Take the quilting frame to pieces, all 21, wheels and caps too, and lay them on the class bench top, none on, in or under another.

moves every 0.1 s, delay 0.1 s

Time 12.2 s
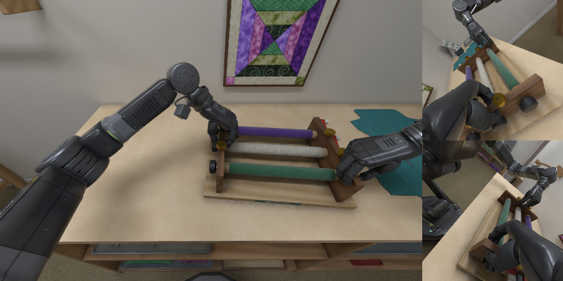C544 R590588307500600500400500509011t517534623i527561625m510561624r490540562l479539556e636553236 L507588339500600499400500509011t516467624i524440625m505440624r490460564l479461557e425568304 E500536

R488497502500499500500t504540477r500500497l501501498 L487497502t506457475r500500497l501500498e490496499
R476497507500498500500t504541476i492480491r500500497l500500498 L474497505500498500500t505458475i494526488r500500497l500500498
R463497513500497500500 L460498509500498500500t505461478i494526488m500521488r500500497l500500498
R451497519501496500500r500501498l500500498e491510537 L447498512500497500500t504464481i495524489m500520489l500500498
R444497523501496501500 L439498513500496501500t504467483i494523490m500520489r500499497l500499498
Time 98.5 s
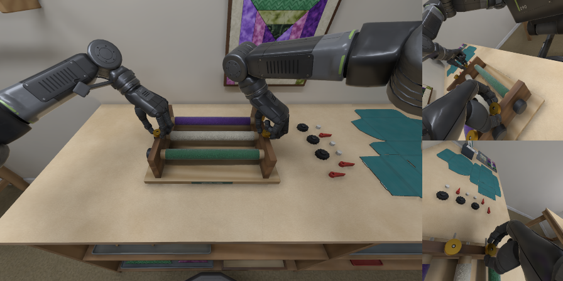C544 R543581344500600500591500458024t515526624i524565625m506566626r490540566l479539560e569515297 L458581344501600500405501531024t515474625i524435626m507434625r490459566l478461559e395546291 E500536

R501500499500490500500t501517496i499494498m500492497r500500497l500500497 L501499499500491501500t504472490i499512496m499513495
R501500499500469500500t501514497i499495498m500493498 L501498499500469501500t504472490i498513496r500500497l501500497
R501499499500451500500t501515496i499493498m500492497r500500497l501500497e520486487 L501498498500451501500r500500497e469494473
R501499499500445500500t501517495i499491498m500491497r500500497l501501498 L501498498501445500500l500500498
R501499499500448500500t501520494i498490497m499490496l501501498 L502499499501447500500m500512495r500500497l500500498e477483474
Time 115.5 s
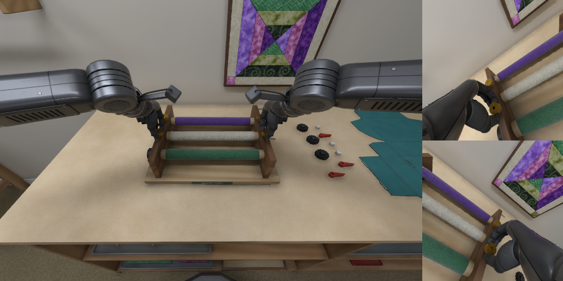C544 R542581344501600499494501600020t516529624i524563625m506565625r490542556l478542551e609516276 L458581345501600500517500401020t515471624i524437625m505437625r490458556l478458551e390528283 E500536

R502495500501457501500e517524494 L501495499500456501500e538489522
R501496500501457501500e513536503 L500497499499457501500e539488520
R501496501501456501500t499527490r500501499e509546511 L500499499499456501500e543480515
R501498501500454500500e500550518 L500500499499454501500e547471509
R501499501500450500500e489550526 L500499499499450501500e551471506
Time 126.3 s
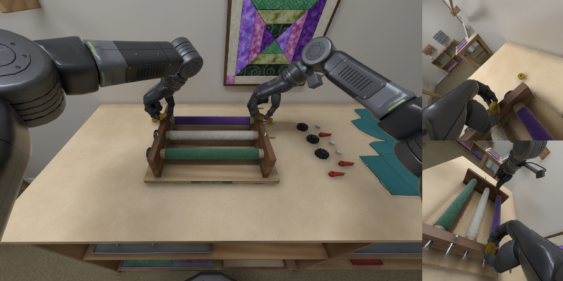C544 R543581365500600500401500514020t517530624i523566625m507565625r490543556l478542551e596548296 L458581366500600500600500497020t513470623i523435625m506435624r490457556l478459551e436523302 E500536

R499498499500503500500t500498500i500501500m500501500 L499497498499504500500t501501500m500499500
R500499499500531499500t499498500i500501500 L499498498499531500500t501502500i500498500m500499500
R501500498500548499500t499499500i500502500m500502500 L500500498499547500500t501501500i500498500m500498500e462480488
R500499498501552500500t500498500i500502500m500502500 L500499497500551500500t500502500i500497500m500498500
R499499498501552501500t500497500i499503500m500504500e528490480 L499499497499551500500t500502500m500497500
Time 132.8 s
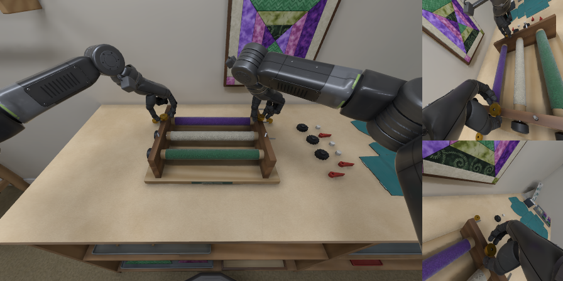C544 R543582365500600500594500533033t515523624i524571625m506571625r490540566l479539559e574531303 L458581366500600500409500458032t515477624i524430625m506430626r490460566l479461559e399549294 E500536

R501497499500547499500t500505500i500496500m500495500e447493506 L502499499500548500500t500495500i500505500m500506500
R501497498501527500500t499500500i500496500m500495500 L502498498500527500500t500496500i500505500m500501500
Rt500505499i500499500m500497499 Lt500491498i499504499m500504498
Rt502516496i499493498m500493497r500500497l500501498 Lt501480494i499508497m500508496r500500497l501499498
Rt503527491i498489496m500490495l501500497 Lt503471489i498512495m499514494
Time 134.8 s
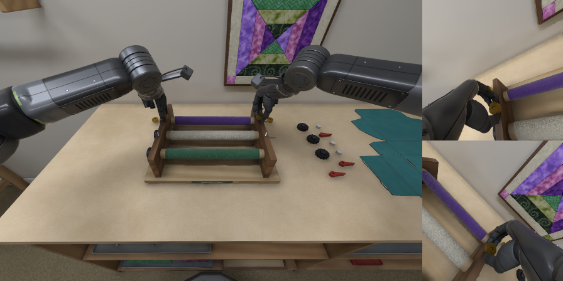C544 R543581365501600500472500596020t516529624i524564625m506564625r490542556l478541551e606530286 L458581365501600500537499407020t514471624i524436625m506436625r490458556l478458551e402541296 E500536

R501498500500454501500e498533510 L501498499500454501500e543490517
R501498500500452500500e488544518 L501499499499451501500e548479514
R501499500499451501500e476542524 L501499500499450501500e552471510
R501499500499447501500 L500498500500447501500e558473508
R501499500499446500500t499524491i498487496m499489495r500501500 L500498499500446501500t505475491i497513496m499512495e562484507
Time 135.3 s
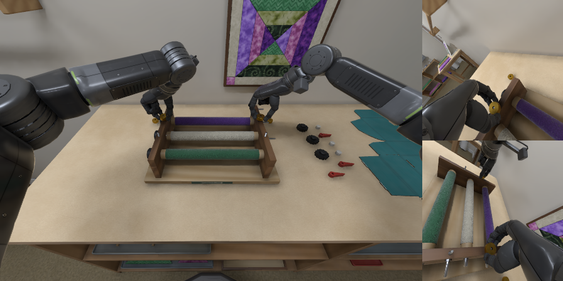C544 R543581365501600501410501545020t517529624i524564625m506564625r490542556l478541551e604547292 L458581366501600500593499464020t515471624i524436625m506436625r490457556l478458551e423534303 E500536

R500498500499460500500t499511497i499494498m500495498 L500497499500460501500t502489497i499506498m500506498
Rt500499500i500499500m500499500r500499500 L500496500500481500500t499500500i501500500m500499500e525500502
R500498499499511500500t500498500i500501500m500501500r500499500 L500497499500510500500t500501500i500499500e495491497
R500499499500536500500t499498500m500501500 L500498499500536500500t500501500i500498500m500499500
R501500498500550500500t499498500i499501500m500502500 L500499498500550500500t501502500i499498500m500499500
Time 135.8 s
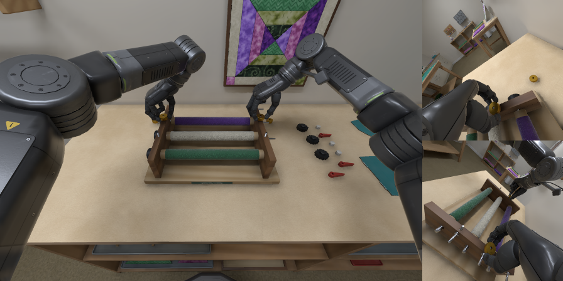C544 R543581365500600500400500505024t518527624i524567626m506566626r490542556l478541551e596549296 L458581366500600500600500505024t515473624i525434626m506434626r490457556l478458551e435526303 E500536

R500499497500553501500t500496500i499502500m500504500 L499498498500552499500t500504500i500497500m500497500
R499499498499553501500t499496500i499504499m500505499r500500503l500500503 L499498499500551499500t500505500i500496500m501495499r500500503l501502502e456490485
R498499499499550501500m500503500r500499504l500499503 L499499499500550499500t500503500i500497500r500501503l501503503
R498499499500549500500t498499500r500499507l501498506 L499500499500549500500m500498500r500502507l500501504
R498499498500550500500i500500501 L499500499500549499500r500500504l500501503e458507483
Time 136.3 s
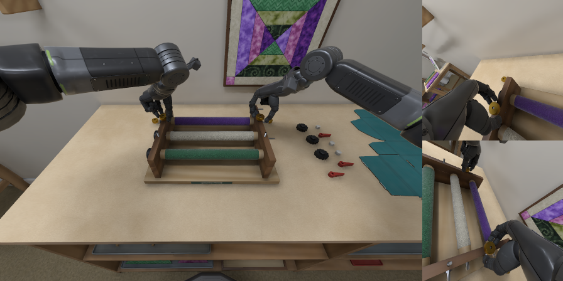C544 R543581366500600500435501576033t517523624i523571625m506571625r490541559l478541553e607546288 L458581366500600500572500430033t515477624i524430626m507429625r490458558l479460553e415522297 E500536

R499498499500551500500i500499500r500500504l500500503 L499499499500550499500r500501503
R499499499500552500500i500499500r500500502l500500502 L499498499500551499500r500500502l501500502e462514482
R499498500501550500500r500500502l500500502 L498499499500549499500r500500502l501500502
R499498499501549499500 L499499500500548499500r500500502
R500500499499547499500 L499500500500546499500r500500502l500500502e485519495
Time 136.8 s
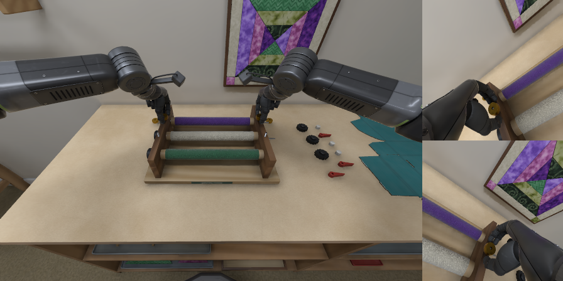C544 R543581366499600500517500598033t515523624i523571625m506571626r490541565l478539559e602540292 L458581366499600500492500400034t515477624i524429626m506429626r490459563l479461557e396528289 E500536

R500500499499546500500 L499499500500546499500
R500499499499546500500 L499499500500545499500r500500502l500500502e498532507
R499500498499548500500e455486516 L500499500500547500500r500501501e508545516
R499500498499549499500m500499500e450473512 L501500499500549500500i500501500m500501500e521548522
R501498499500553499500t500505500i500496500m500494500e445471508 L500499499499553499500t500495501i500506500m500506500
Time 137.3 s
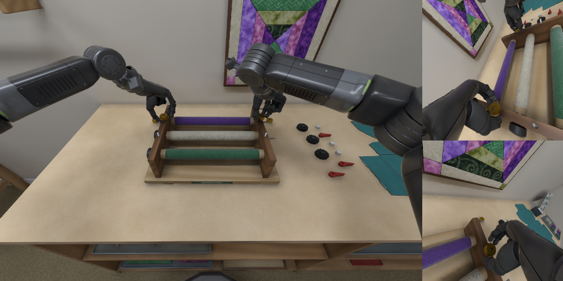C544 R543581365499600500588501547033t515523624i523571625m506571626r490541566l478539559e578533302 L458580366499600500417500444033t515477624i524429626m506429626r490460566l478461560e396546292 E500536

R501498498500555500500e441485509 L500500498499555500500t500491501
R501498499500545500500i500496500m500494499 L502498498500546499500t500495500i500506500m500506500
R501498499500524500500t500499500i500496500m500496500 L503498498501525500500t500497500i499502500m500501500
R501500498i500496500m500499499 Lt500488497i499505499m500505498r500500499l501500499
Ri500496500 L501497498500501501500t501477492i498509497m500509496r500500497l501500497
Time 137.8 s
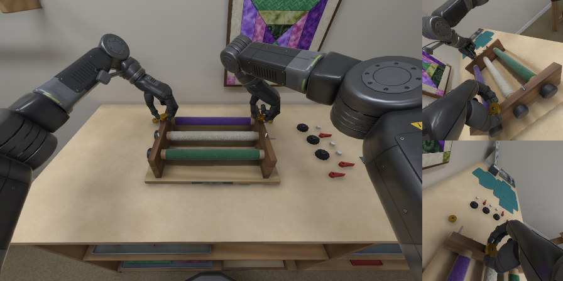C544 R543581365500600500598500481025t515525624i523565625m506565626r490541566l478539559e561530304 L458581365501600500400501509024t515474625i524435626m506435626r490460566l478461560e410549300 E500536

R500499498500500500500t501511498i500497499m500494498r500500499l501500499 L501498499t502474490i498511496m500511495
Rt502521494i499493497m500489496r500500497l501500497 Lt502473490i498512496m500512495r500500497l501500497
Rt501517496i499494498m500491497 Lt502472490i498513496r500500497l501500497
R501499499500496500500t501519495i499492498m499490496r500500497 L502497499501496500500
R501499499500477500500r500500497l500500498e517487494 L501498499501477501500t502472489m499512495r500500497l500500498
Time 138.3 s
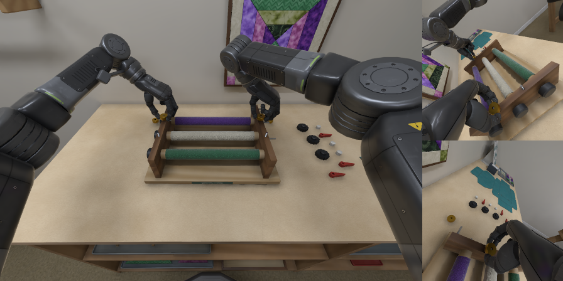C544 R543581365500600500598500481021t515528624i524564625m507565625r490540563l479539557e562530304 L458581365500600499400500509021t516471624i524436625m506436625r490460561l479461555e410549300 E500536

R501499499500457500500l500500498 L501498499500456501500i498512496r500499497l500500498
R502499498500447500500r500500497l500501498 L501498499500446501500
R502499499500448501500t501521493i498491497m500488495r500501497l501501498 L501498499501447500500r500499498l500499498
R502499499500450501500t501523492i498489496m500487495l500501498e545494483 L501498500501450500500
R502499499500450500500t501526490i498488495m500487494r500501497l500501498 L501498500501450500500
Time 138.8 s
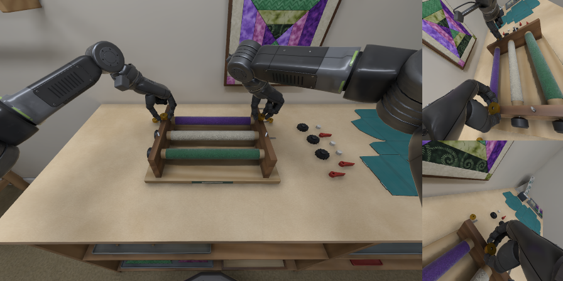C544 R543581365500600500585500553020t516528624i524564625m506564625r490541559l479540554e582523298 L458581365499600500421499438020t515471624i524436625m505436625r490459558l479460552e393548290 E500536

R501499499500451500500t500526490i498488496l500501498 L501498500500451500500t502473490r500499499l500499499e499491498
R501499499500450500500r500501498 L501498500500449500500
R502499500500449501500 L501498500500448500500
R502499500500449501500e535516482 L500498500501448500500t502473490r499499499l500499499
R502499500500451501500 L500498500501450501500
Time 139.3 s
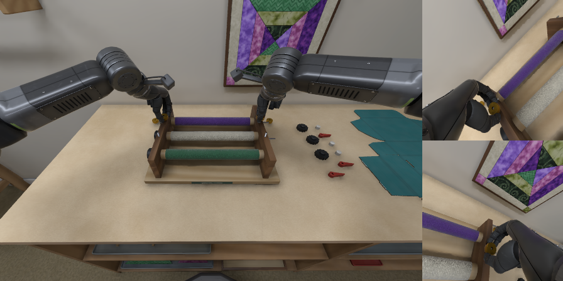C544 R542581365501600499521501598020t517529624i523564625m506564625r490542556l479542551e598526291 L458581366500600499488499401020t515471624i524436625m505436625r490459557l478459551e395544291 E500536

R501499500501452501500 L500498499500452501500
R501499500501454501500t498525491r499501499 L500498499499453501500
R501498500500455501500 L499498499499454500500e538494518
R501498500500454500500e497529510 L499498499499453500500e542488516
R501498500500452500500e487540518 L500498498499451501500e547477513
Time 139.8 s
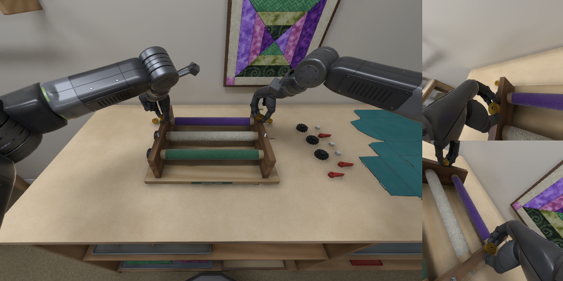C544 R542581365501600500436501577020t517529624i523564625m506564625r490543556l478542551e607539287 L458581366501600501571500430020t514471624i524436625m505435625r490458556l478458550e414539301 E500536

R501498500500450501500e475542524 L500498498499450501500e552471509
R501499500499447501500 L499498498499447501500e557474506
R501499500500447501500t498522492i499489496m500489495 L499498498500447500500t502477492i499511497m500511496r500499500e559486506
R500498500500462500500t499509498i499495499m500495499 L500497498500463500500t500490498i499504499m500505499
R500498499500484500500t500499500i499500500m499500500 L500496498t499500500i500499500m500499500r500501500e520500501
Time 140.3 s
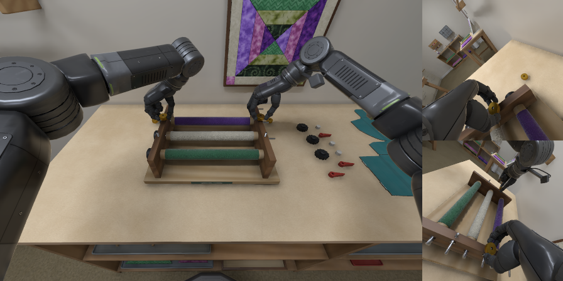C544 R542581365500600500400500507020t517529624i524564625m506564625r490543556l478542551e595549297 L457581366500600500600500504020t514471624i524436625m506435625r490458556l478458550e435530304 E500536

R500498499499514500500t500499500i499501500m500501500 L499497498500514500500t500501500i499499500r500501500e490490496
R501499499499538500500t499499500i500502500m500502500 L500498498500538500500t500501499i500498499m500499499
R501499498500550500500t499499500i500502500m500503500 L499499498500551500500t500502500i500498500m500498500
R500500498500553500500t500496500i500503500m500504500r500500501 L499500498500553499500t500504500i500496500m500496500l500500501
R499500499500552500500t499496500i500504500m500504500r500499502l500498504 L499500499500551499500t501505500i500496500m500495500r500502503l500501503e456491485
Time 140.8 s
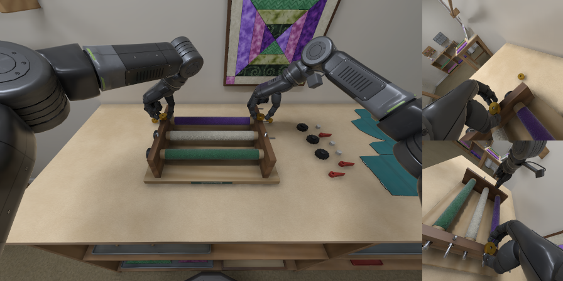C544 R543581365501600500409501542027t517526624i524568626m505568625r490543556l478542551e604549291 L457581366499600500594501467027t514474624i524433625m505432625r490458556l478458550e424523300 E500536

R499499500500550501500m501503500r500498506l500499503 L499499499500549499500m501498500r500501506
R498498499501549501500t499499500i500501500r500499504l501498506 L499499499500549500500t501501500r500501505l501502505
R499500499500551500500l501499504 L499500499500550499500l501501503e457507482
R499499499500554500500t499500500i500499500r500498503l501499504 L499500499500553499500r500500502l501502503
R499498500500553500500r500498503l500500502 L499499499500553499500r500500502l501501503
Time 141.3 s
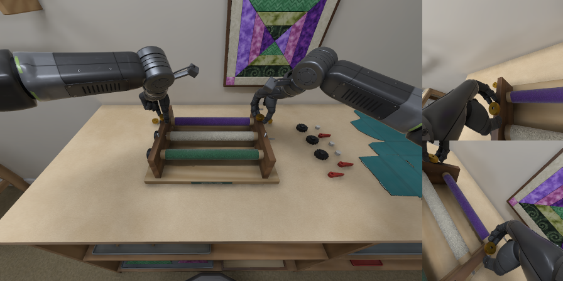C544 R543581365500600500466500594033t516523624i524571626m506571625r490541561l479539557e607544288 L458581366499600500542500409034t515478624i524429625m506429625r490460562l478460556e407523293 E500536

R499498500500551500500r500499503l500500502 L499499499500551499500r500500502e470518486
R499499499500548499500 L499499500500547499500r500500502
R500499499500547499500r500501502 L499499500500546499500r500500502l500500501
R500499499500547499500 L500499500500545499500r500500502l500500501
R500500499499547500500e459494519 L500499500500545499500e501534509
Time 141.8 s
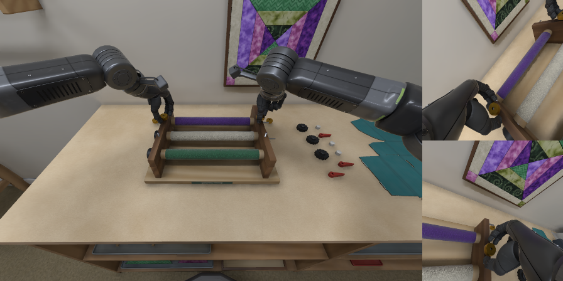C544 R543581366500600501557499582033t515523624i524571626m506571625r490540565l478539560e591539299 L458581366499600500450500413033t515477624i524429625m506429625r490460565l479461559e392534287 E500536

R500500498499548500500e455482515 L501498499500547499500e511544518
R500500498499550500500t500501500i500498500m500498500e450473511 L500499499500550499500t500498500i500501500m500502500e523547524
R500498498499553499500t500505500i500495500m500495500e444475508 L500500499500553500500t500495500i500504500m500505500
R501497499499555500500i500494500m500495500e440487508 L500500498499556500500m500505500
R501497499500542500500t500504500i500494500m500495500 L502498498500543500500t500495500i500504500m500505500
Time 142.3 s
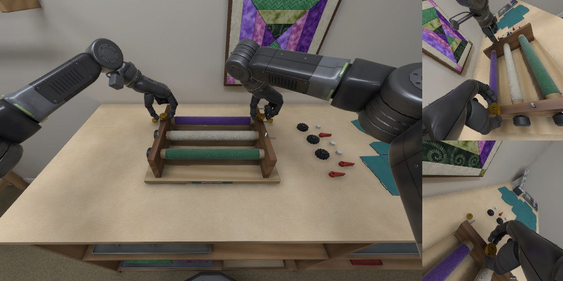C544 R543581365500600500600500508027t515525624i524568626m506568625r490540566l478539560e566529304 L458581366500600500402500481028t515474624i524431625m506432625r490460566l479461559e405549298 E500536

Rt500501500i500497500 L503498498500521500500t500496500i500504500m500502500
R501500497500504500500t501511497i499495498m500494497r500500499l501500499 Lt500500499i500504500m500500499
Rt502522493i499491497m499490496r500500497l501500497 Lt500497499i499500500m500502499
Rt503528490i498488496m499488495 Lt501486497i499504499m500507498r500500498l500499499
R501498498500493500500t502526490i498488496r500500497l501500497 L500498499500493500500t502477493i499508497m499510496r500500497l501500497
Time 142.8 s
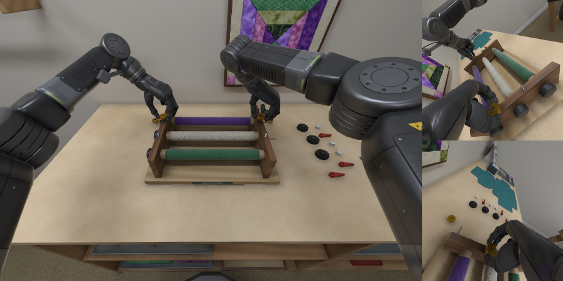C544 R543581365500600500598500481021t516528624i524564625m506565625r490540565l479539559e561530304 L458581365500600500400500510025t515474624i524435625m506435625r490460566l479461559e410549300 E500536

R501498498500473500500t502527491i498487496m500487495r500500497l501500497 L500498499500473501500
R502498498500454500500e538483490 L501498499501454501500t502478493i499509497m499510496r500500497l501499497
R502498498500447500500r500500497l500500498 L501498498501446500500m500510496r500500497l501499497
R502499499500448500500t501526490r500501497l500500498 L501498498501448499500t502475492i498511497m500512496
R502499499500449501500e544494483 L502498499500449500500t504473490i498513496m500514495r500500497l500500498
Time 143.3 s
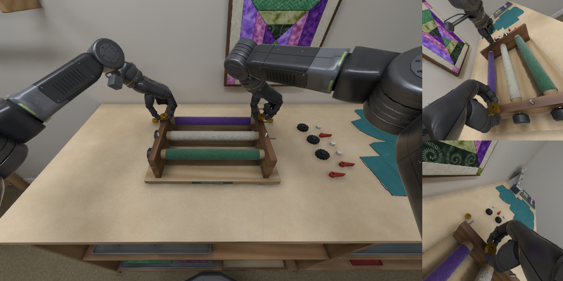C544 R543581365500600500595500532020t517529624i524563625m506565625r490540560l479539554e574525301 L458581366499600500409499458020t514471624i524436625m506436625r490460562l479460555e397549293 E500536

R502499499500451501500r500501498l500501498 L502498499500451500500m500514494l500500498
R502499499500450500500 L502499499500451500500r500499497l500500498e500493500
R502499499500449500500e541510481 L502499499500450500500l500499498
R502499500500447501500t499526490r500501499l500501499 L502498499500447501500r500499498
R502498500500448501500 L502498499500447501500
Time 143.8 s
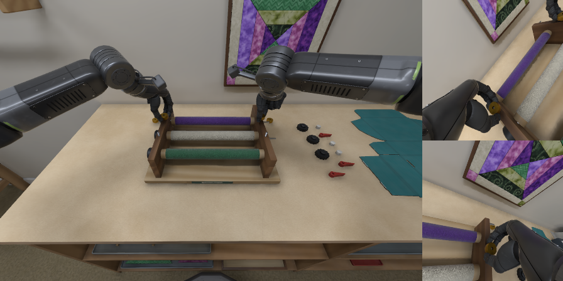C544 R543581365501600499535500593019t517530624i524563625m506565625r490541557l479540552e596525292 L458581366501600499473500404020t514471624i525436625m506436625r490459558l479460552e393544290 E500536

R502499500501451501500e526518487 L502498499500449501500
R502499500501452501500i497487495r499501499l500501499 L501498500500451501500t505473490r499499499l500499499
R502499500501453501500 L501498500500453501500
R502498501500454501500 L501498500500454501500
R501498501500453500500e494534512 L501498499499453501500e544486516
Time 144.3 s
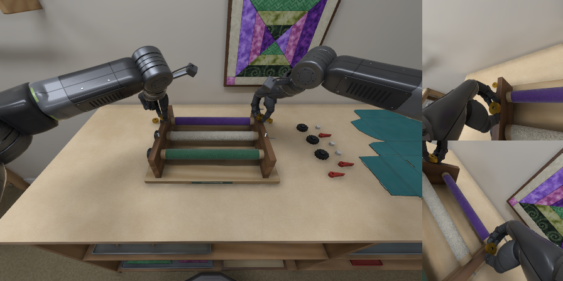C544 R542581365501600500452501588020t516529624i524563625m506565625r490542556l478542551e607534286 L458581366501600500556500417020t514471624i525436625m506436625r490458556l478458551e407541298 E500536

R501498501500451500500e484543520 L501499499499451501500e550473511
R502498501500449501500e471540526 L501498499499448501500t506473490m499515494r500499500e555469509
R502499501500447501500 L500498499499446501500e559477506
R501499501500450501500t499519494i499490497m500491497 L500498499500449501500t505480494i498509497m500510496e558489505
R500498500500467501500t499505499i500497499m500497499 L500497499500467501500t501494498i499503499m500503499
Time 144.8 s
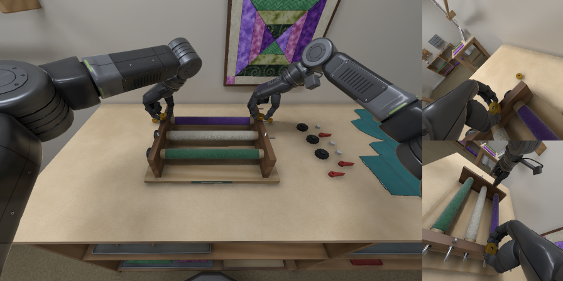C544 R543581365501600500402501520020t516530624i524564625m506565625r490542556l478542551e598550295 L458581366500600500599500489020t514471624i525436625m506436625r490458556l478458551e431530304 E500536

R500498500500492500500t500499500i499500500m500501500 L500497499500491500500t499500500i500499500m501499500r500501500
R500498500500522499500t500499500i499501500 L500497499500521500500t499502500i500499500m500499500e483489495
R500499500500543500500t499498500i499501500m500501500 L500498499500543500500t500502500i500498500m500499500
R501499499500552501500t499498500i500501500m500502500 L500498498499552500500t500502500i500498500m500499500
R500500498500552501500t499495500i500504500m500505500r500499502l500499501 L500499498499551500500t501505500i500495500m500496499r500500502l500501501e456488485
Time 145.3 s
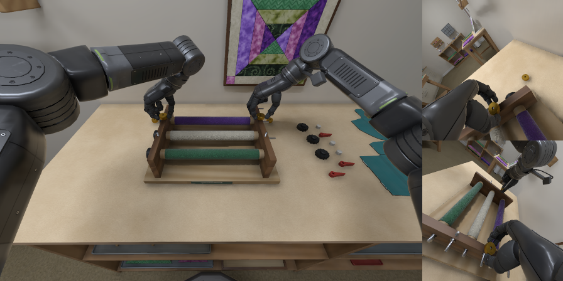C544 R543580365501600500405501530025t516527624i524567626m506567626r490542556l478542551e602550292 L458581366500600500598500479026t514474624i525434625m506433626r490458556l478458550e427524301 E500536

R499499499500551500500r500499504l500498504 L499499499500550499500t501504500i499497500m500495499r500500504l501502505
R499499499500550500500i499504500m500502500r500498507l501498506 L499499499500550499500i499498500r500501503l500501504e455496482
R498499499500549501500t500499500i500501500r500499506l501500504 L499499498500549499500t501500500i499499500m500499500r500501506l501502504
R498499499500551501500r500500504l501500502 L499499499500550500500l500501504
R499498500501554500500r500500502l500500502 L499499499500553500500r500500504l501501504e460512482
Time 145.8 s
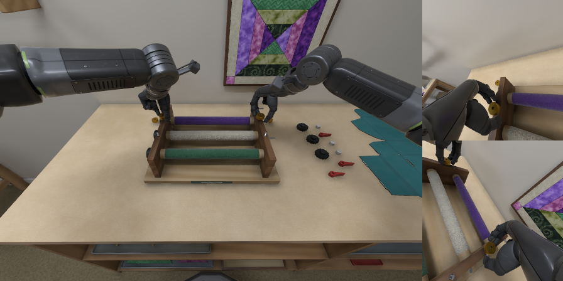C544 R543581365500600499455501589034t515522624i524572626m506571626r490540562l478540556e608545288 L458580366500600500553500415034t514478624i524430625m506428625r490459561l478460555e410522294 E500536

R499498500501552499500r500500502 L499500499500552499500r500500502
R499498499500550500500r500500502l500500502 L498499499500549499500r500500502
R499500499499548500500r500500502 L498500499499546499500l500500501
R500500500499547500500 L499499500499545499500
R500499499500546499500l501499501 L501499500500546499500
